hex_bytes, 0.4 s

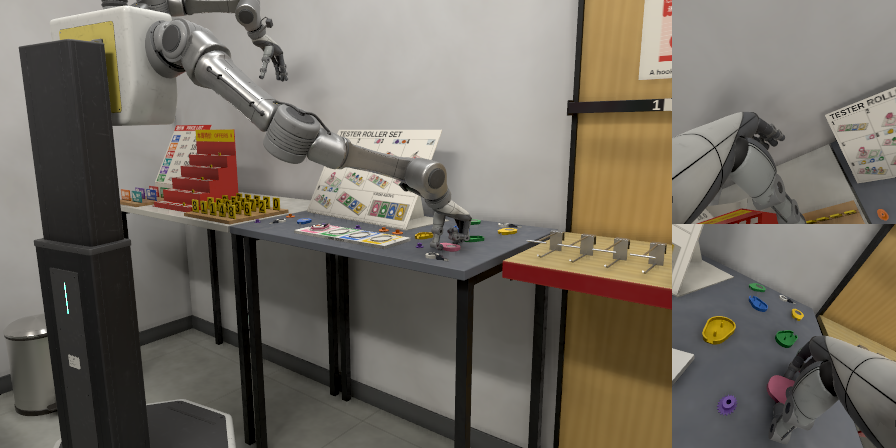R 285 342 1378, -6 99 10, 86 0 52, 22, tips 15 23 122, 17 76 123, 7 47 80, -11 44 71. L -219 -152 1999, 0 100 0, -51 0 -86, 104, tips 9 10 133, 25 -112 135, 7 -113 135, -11 -113 131. Base. Camera 1196, -1 19 98, 100 3 0

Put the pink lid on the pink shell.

815800716800800800F228038447FE8047B47F28008017C78008017D0800800800800800800000800800800800800800800800800800800800800800800
